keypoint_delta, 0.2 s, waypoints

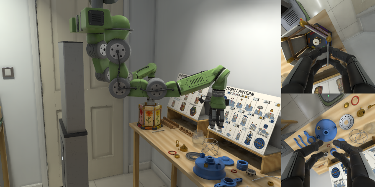R 376 380 1109, 0 100 3, 10 -3 99, 24, tips 19 -20 146, 18 20 146, -18 20 146, -18 -20 146. L 89 429 1858, 0 100 -3, 15 3 99, 0, tips 19 5 145, 18 -6 146, -18 -6 146, -18 6 146. Base. Camera 1431, 0 20 98, 100 -2 0

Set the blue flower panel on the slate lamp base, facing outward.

R500500501500500494501500503t500500500i500500500m500501500r500500500 L503505500498500499498500499t500470480i499544463m499544463r499459467 B500500500
